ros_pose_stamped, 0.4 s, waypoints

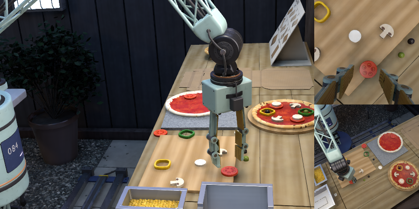R 872 -52 75, -1 1 -100, 82 57 0, 66. Camera 973 -1309 780, -22 90 -39, 98 20 -8
pose: {position: {x: 0.8723, y: -0.0516, z: 0.0749}, orientation: {x: -0.461, y: -0.887, z: -0.003, w: 0.007}}
gripper: {position: 0.0665}

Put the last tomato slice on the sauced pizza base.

pose: {position: {x: 0.8767, y: -0.0468, z: 0.0374}, orientation: {x: -0.461, y: -0.887, z: 0.000, w: 0.001}}
